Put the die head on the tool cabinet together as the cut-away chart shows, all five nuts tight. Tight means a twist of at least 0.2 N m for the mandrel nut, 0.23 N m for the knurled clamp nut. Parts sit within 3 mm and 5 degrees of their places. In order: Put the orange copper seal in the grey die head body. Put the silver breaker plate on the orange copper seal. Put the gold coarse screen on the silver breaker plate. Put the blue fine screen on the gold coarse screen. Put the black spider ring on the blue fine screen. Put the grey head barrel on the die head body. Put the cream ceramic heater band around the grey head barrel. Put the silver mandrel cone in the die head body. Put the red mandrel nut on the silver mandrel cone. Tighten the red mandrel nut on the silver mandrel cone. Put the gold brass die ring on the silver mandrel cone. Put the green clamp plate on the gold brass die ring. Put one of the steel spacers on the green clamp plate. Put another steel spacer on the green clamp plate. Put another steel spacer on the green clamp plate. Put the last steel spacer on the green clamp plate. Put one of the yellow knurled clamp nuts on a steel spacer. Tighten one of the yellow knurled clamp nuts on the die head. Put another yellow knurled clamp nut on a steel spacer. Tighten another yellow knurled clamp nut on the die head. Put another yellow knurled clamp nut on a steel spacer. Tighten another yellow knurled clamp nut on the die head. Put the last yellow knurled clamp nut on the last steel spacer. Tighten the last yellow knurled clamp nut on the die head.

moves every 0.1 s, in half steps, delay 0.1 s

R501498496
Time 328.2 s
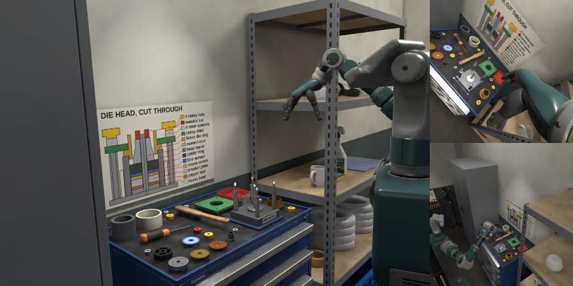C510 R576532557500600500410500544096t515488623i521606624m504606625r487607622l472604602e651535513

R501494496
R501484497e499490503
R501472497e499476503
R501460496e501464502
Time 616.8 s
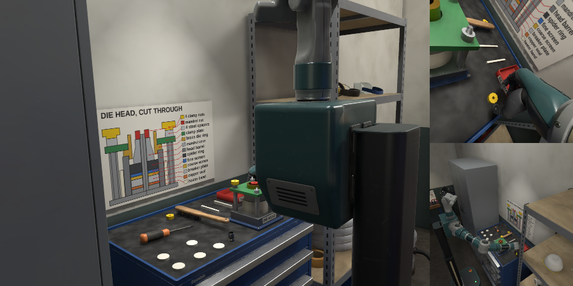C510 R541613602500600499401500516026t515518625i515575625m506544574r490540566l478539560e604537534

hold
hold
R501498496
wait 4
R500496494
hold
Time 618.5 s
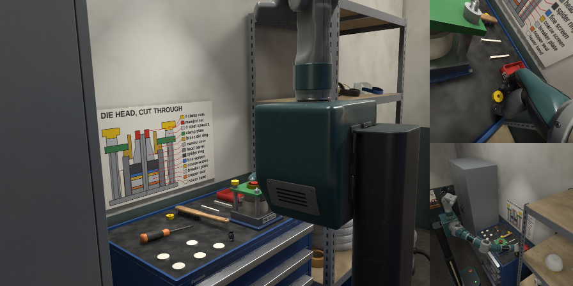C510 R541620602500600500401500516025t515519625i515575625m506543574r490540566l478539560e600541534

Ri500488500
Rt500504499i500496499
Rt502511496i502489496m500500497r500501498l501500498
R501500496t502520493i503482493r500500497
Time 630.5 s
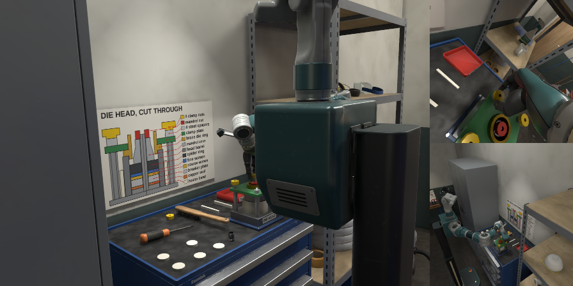C510 R532586572499600500563501577012t515528624i516565625m507545563r490543556l478542551e599521535

R499500496499614498500e416496514
R499500496499604498500t503515496i501485496e426488508
R499498496499568498500t501504499i500496499
R499498496499520498500t500499500i501500500
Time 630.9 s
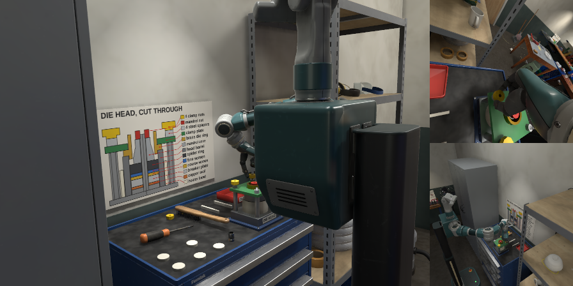C510 R532586572500600500600500509012t515528624i515566625m507545563r490543556l478542551e580519538

R501498496500458500500t500498500i501501500e518490498
R501498497500410500500t500498500i500501500
R501498496500388500500t500497500i500501500
R501498496500386500500t500494500i500505500m500499502r500499502l500499501e586496484
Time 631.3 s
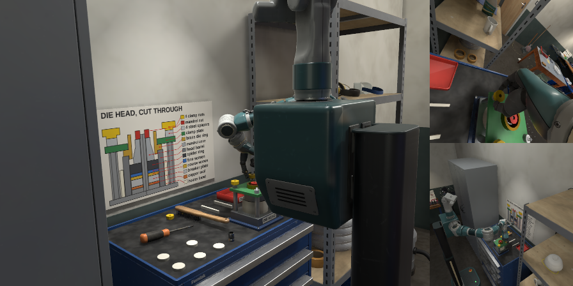C510 R532586572500600500588500548016t515525624i516568626m507545563r490543556l478542551e585518538

R501498496500386500500i500506500m500499506r500498503l500499504
R499498496500386500500t500497500i499504500m500498507r500497504l500499503
R499500496500386500500m500500506r500499506l501499505
R499498496501388502500m500501505l500500503e601526457
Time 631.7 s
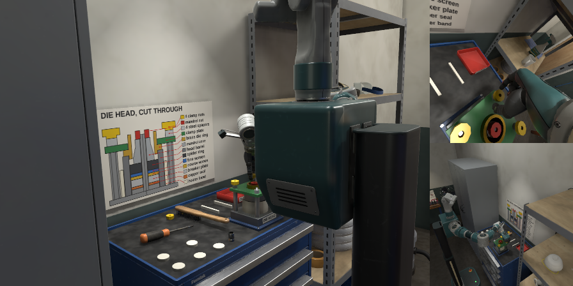C510 R532586572501600499515501599023t515520624i515573625m507543570r490540561l478540555e609520532

R501498496501392502500m500501504r500500504l500500503
R501496496501398502500
R499498498501406502500r500500502
R500498500499416503500l501500501
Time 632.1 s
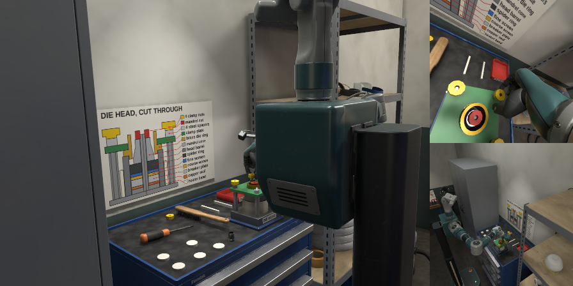C510 R532586571501600500444501583024t515520624i515573625m507544574r490540565l478540558e623525524

R500500500499420503500
R501498497499422503500
R501498497501424502500l500499501
R500496500501424502500
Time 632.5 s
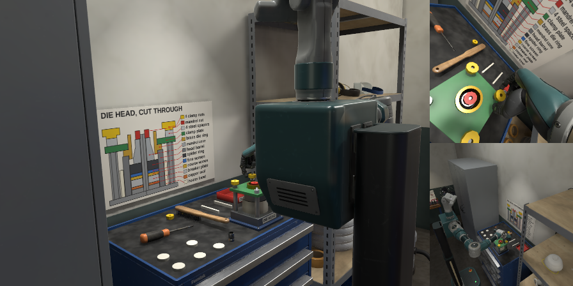C510 R532586572501600500411501546024t515520624i515573625m507544574r490540566l479540559e625526522

R499498498500420500500
R499498498501416502500
R499498496501408502500
R499498496500398500500
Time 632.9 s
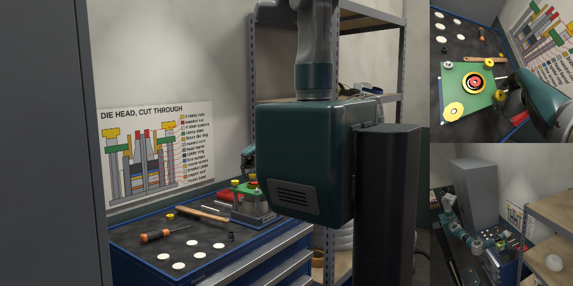C510 R532586572500600500401500489024t515520624i515573625m507544574r490540566l478539559e620525526

R499498496500390500500
R499500496500386500500
R501500496500384500500
R500498494499384498500e382494528
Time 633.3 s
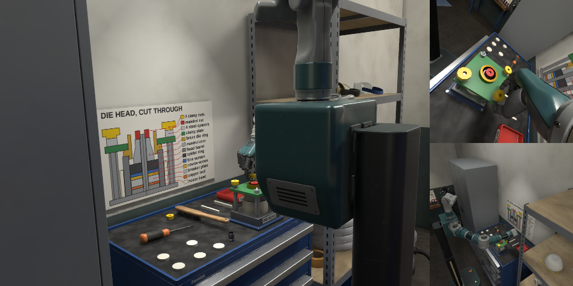C510 R532586572499600501438500422024t515520624i515573625m507544574r490540566l478539559e602525534

R500498494499384498500
R501496496501386497500e402488510
R502498495501386497500
R503498497503386497500
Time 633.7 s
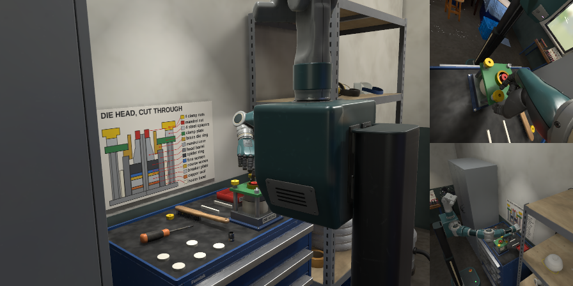C510 R532586572498600500525500403024t515520624i515573625m507544574r490540566l478539559e578523539

R503500497503400497500t500504500i500495500e460488500
R502498499503438497500t500510500
R502496499501474497500i500495500
Rt500503500i500495500
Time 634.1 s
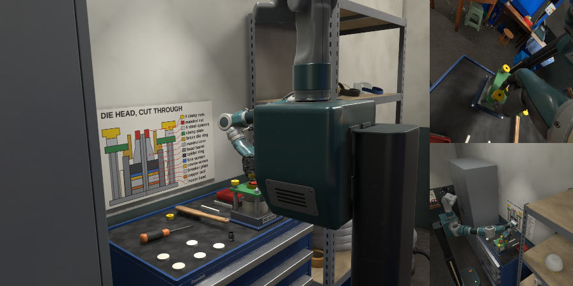C510 R532586572499600500568500426014t515527624i515569626m507544574r490540566l478539559e574521539

Ri500497500
Rt501509497i501489497m500500499r500500498l501500499
Rt502518495i503482494m500500497r500500497l501500497
Rt502522493i503479492
Rt503521493i503480493m500500497r500500497l501500497
